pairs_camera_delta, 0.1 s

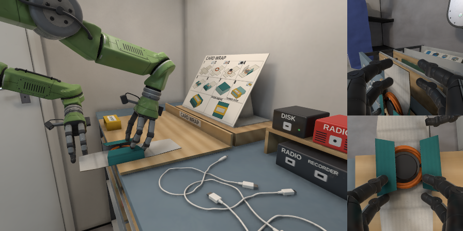R -123 85 683, -32 94 9, -40 -22 89, 56, tips 18 -36 147, 18 36 147, -18 36 147, -18 -36 146. L -300 121 662, 33 80 -51, -25 59 77, 40, tips 19 28 146, 18 -28 146, -18 -29 146, -18 28 147. Base. Camera 308, -3 -96 -27

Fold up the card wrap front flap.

R: position x=+0 y=+1 z=+0 rotation rx=-0.1 ry=+0.1 rz=-0.2 grip=-1 thumb thumb_x=+0 thumb_y=+0 thumb_z=-1 index index_x=+0 index_y=+0 index_z=+0 middle middle_x=+0 middle_y=+0 middle_z=+0 ring ring_x=+0 ring_y=+0 ring_z=+0 | L: position x=+13 y=+8 z=-27 rotation rx=+0.1 ry=+0.0 rz=-0.1 grip=-1 index index_x=+0 index_y=+0 index_z=+0 middle middle_x=+0 middle_y=+0 middle_z=+0 ring ring_x=+0 ring_y=+0 ring_z=+0 | base forward=+0 left=+0 turn_left=+0.0
